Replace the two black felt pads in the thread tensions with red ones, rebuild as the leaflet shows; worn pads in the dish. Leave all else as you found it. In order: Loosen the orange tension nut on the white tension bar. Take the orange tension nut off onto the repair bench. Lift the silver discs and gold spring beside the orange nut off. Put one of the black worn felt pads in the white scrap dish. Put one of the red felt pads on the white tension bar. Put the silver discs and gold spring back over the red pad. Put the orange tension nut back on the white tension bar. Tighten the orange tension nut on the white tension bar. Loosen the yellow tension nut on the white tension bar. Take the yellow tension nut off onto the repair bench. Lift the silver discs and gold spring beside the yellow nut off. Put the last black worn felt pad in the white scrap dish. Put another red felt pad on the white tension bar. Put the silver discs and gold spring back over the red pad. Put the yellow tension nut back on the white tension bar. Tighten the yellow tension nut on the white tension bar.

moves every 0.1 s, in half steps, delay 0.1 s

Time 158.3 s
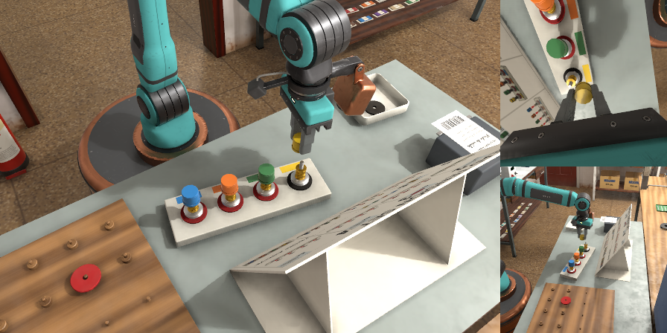C549 R518642388500600500466500594029

R490542618
R493576584
R496600548
R499604522
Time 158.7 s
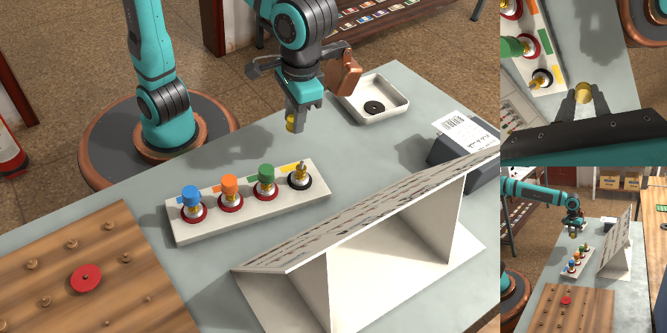C549 R517649404500600500466500594029

R500594510
R500568506
R500544502
R500524502
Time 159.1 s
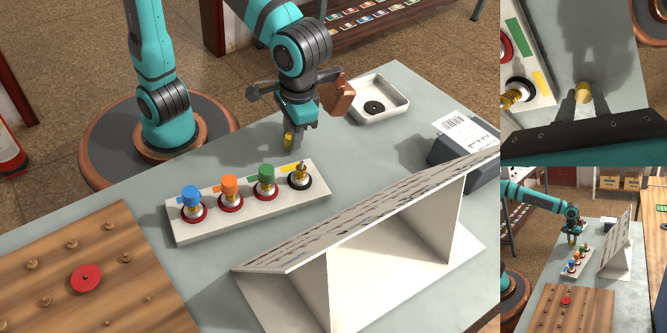C549 R517664406500600500466500594029

R498510500500500500514
R498502502500500500513
hold
hold
hold
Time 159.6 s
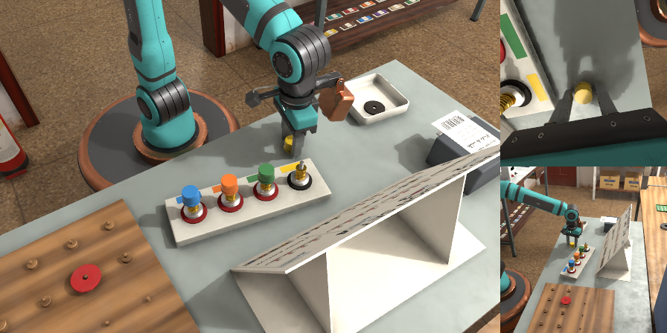C549 R517665406500600500466500594042

R500498500
hold
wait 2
R500466502
R500432502
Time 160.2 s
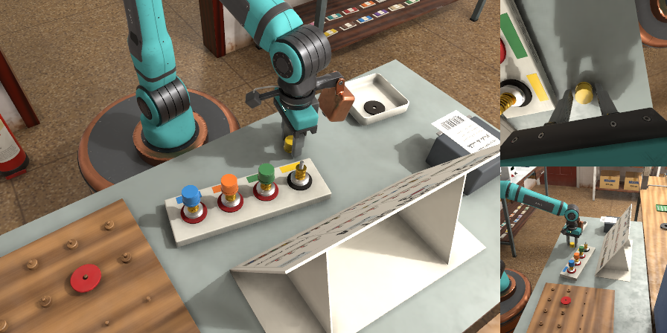C549 R517665406500600500466500594042

R502392498
R504376490500500500504
R505388456
R503414418
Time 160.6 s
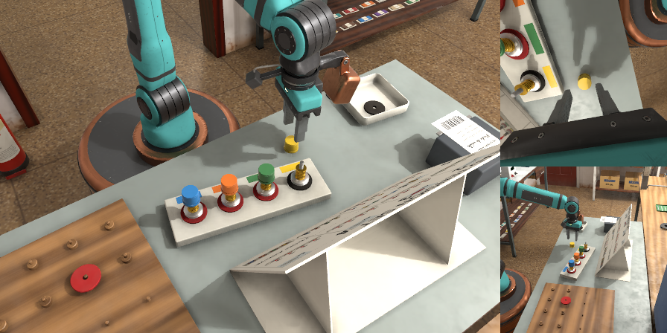C549 R518651405500600500466500594046

R506450384
R508476368
R506496382
R503508406
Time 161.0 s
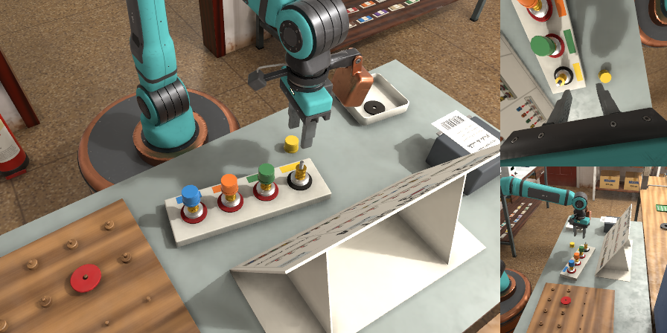C549 R519643389500600501466499594046

R500508444498500500500
R499506472
R500500490
hold
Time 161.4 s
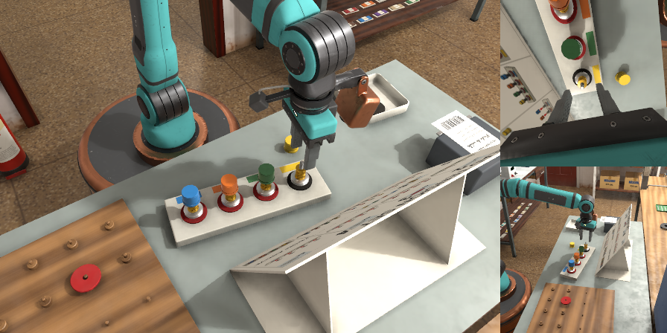C549 R519644379500600500466500594046

hold
hold
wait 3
R500524502
R500552502
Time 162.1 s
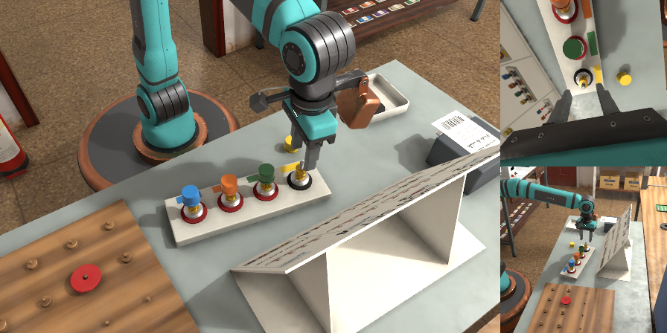C549 R519644379500600500466500594046

R500578500
R500584500
R500568502
R498546502
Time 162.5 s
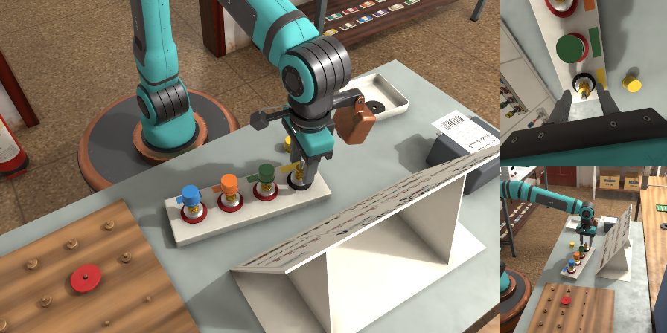C549 R519655379500600500466500594046

R500524502
R498512502
hold
hold
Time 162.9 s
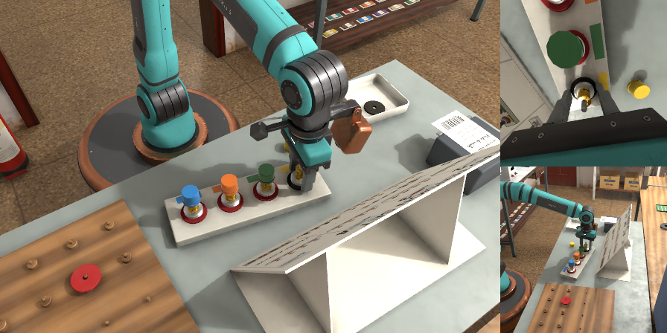C549 R519660379500600500466500594046

hold
R500496502500500500460
R500496502500500500460
R500496502500500500460
R500498502500500500490
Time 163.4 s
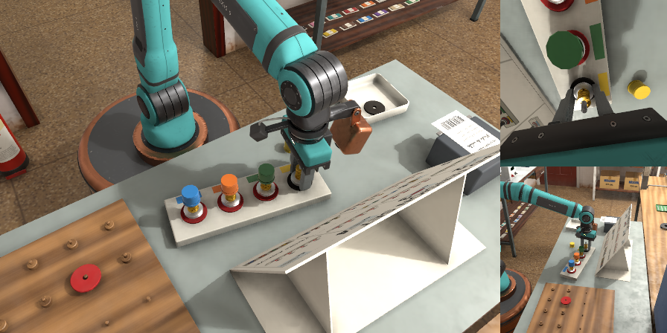C549 R519660379500600500466500594034

R500498502500500500490
R500498502498500500490
hold
hold
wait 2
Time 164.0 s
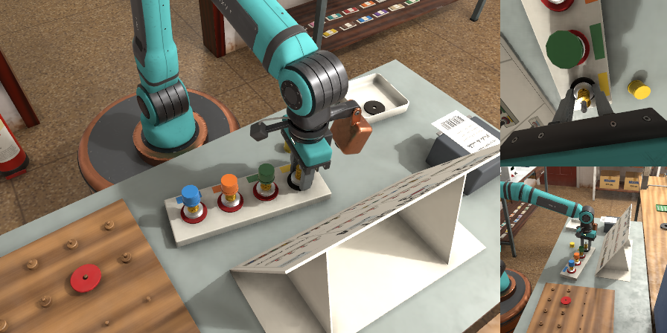C549 R519660379500600500466500594034

hold
R500482502
R500464502
R498444502
R498432502
R498428502
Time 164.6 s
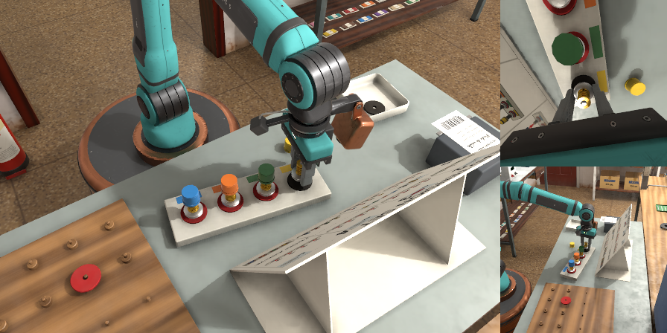C549 R519654379500600500466500594034

R494426506
R479438529
R458450557
R437468588
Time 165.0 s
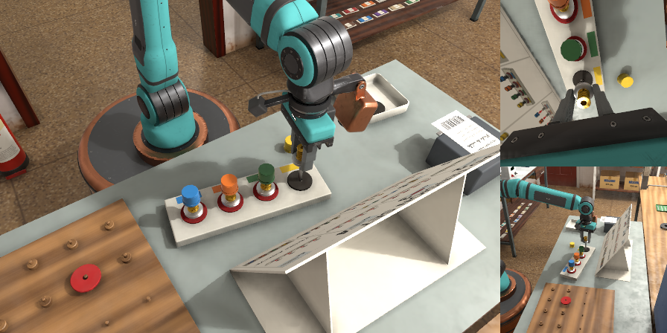C549 R518646380500600500466500594034

R425482604
R423512605
R431544594
R450582568502500500500
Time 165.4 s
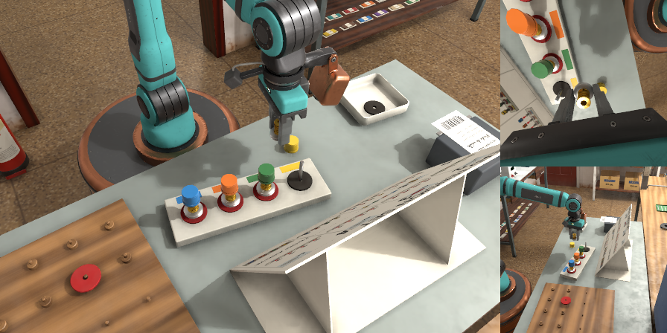C549 R506645396500600499466501594034

R469608539
R487610516
R496598506
R500568504
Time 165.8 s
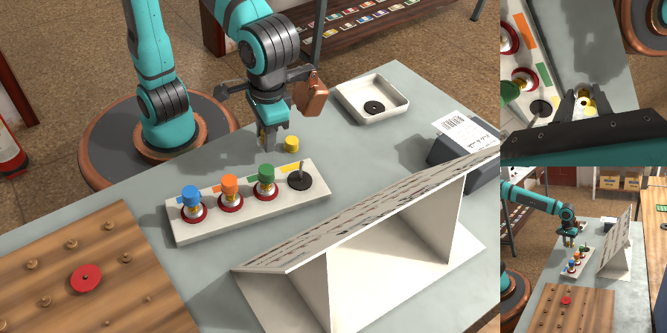C549 R503659401500600500466500594034

R500544504
R500522504
R500512502500500500515
R500504502500500500514
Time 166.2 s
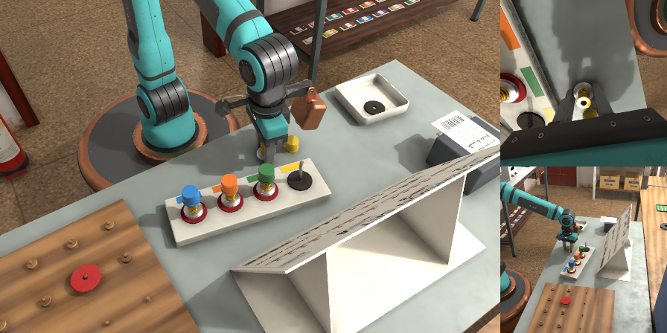C549 R503667401500600500466500594035

hold
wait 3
R498486502
R498472502
R498448502
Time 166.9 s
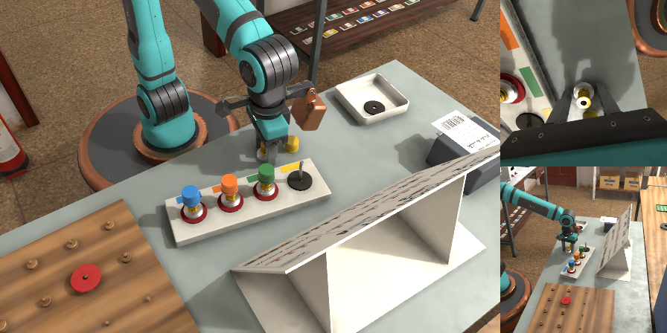C549 R503666401500600500466500594048

R498426502
R502400498
R506384490500500500516
R527392463
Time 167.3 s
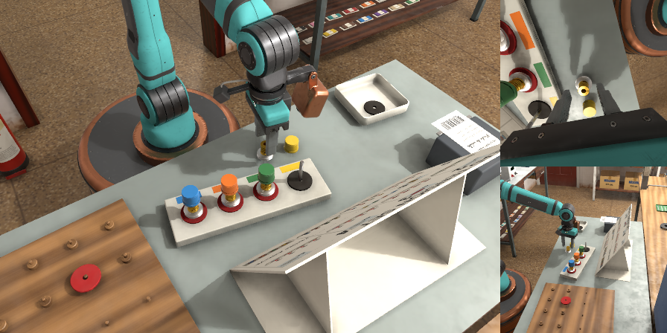C549 R503653400500600500466500594062

R548414434
R569448406
R581476391
R573496402
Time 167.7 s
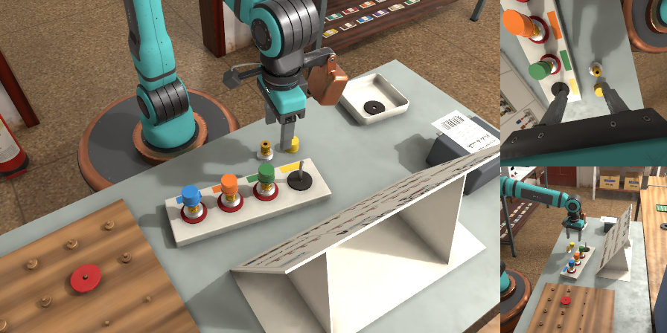C549 R510643391500600500466500594064

R558508422
R537508453
hold
hold
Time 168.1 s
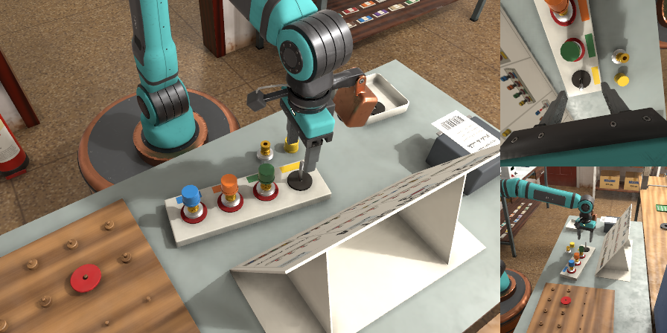C549 R519644379500600501466499594064

hold
R500498500
hold
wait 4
R498528504
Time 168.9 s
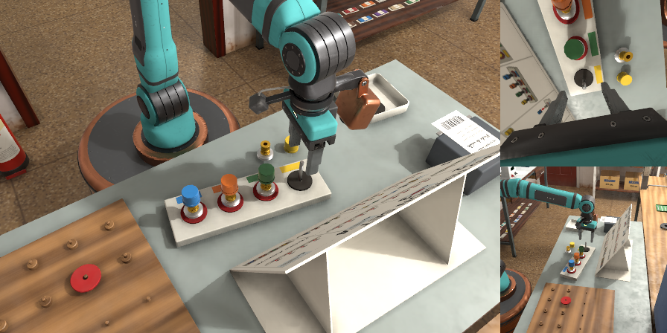C549 R519644378500600500466500594064

R498558504
R498586504
R498594504
R498576504
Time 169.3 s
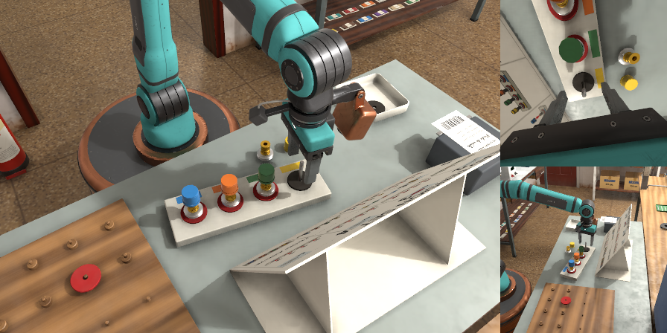C549 R519654378500600500466500594064

R498552504
R500526504
R500512502
hold
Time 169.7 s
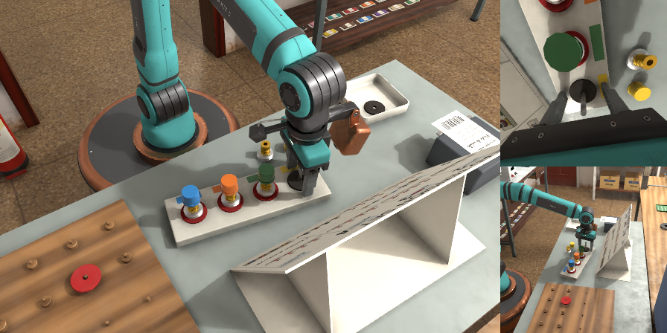C549 R519661379500600500466500594064

hold
R500500502500500500460
R500500502500500500460
R500500502500500500460
R500500502500500500460
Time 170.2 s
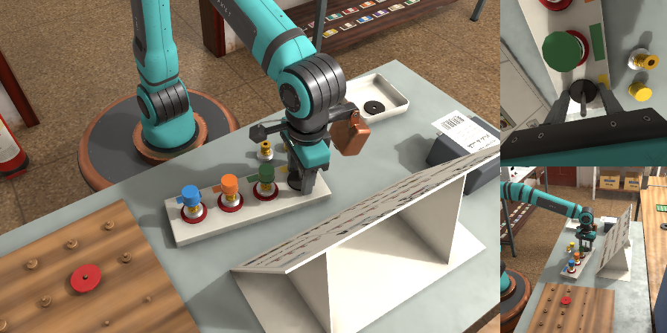C549 R519661379500600500466500594047

R500500502500500500490
R500500502500500500490
R500500502500500500490
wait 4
R500482502
R500462502
R500440502
R500426502
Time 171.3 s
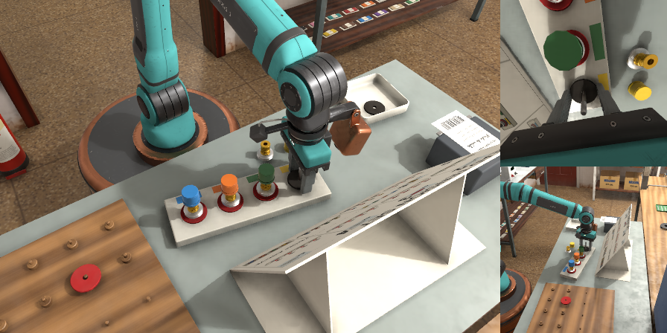C549 R519659379500600500466500594047

R500422502
R504422506500504500500
R519436531500518500500
R538452561500536500500
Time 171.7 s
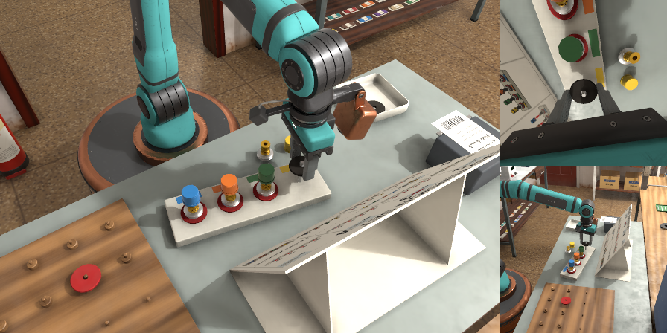C549 R519648379500600500467500594047

R559470598500556500500
R566484618500568500500
R572492630500576500500
R576494634500578498500
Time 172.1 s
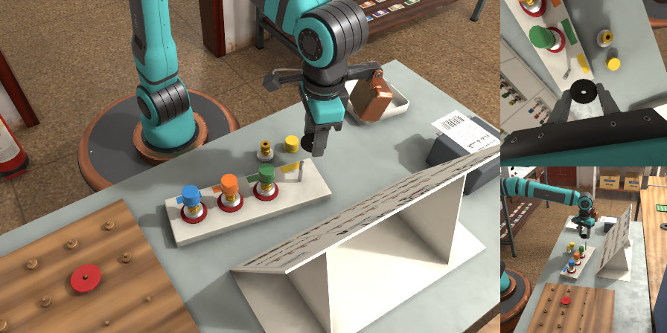C549 R526644389499600500489500599047

R580496633500580498500
R580496631500580498500
R580494629502580498500
R580492628502580498500
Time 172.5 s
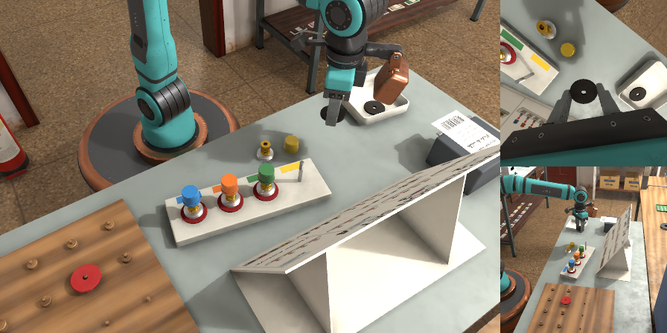C549 R538643409500600499529501596047

R580494629502580498500
R578496634500580500500
R578500636500580500500
R574506632500578500500
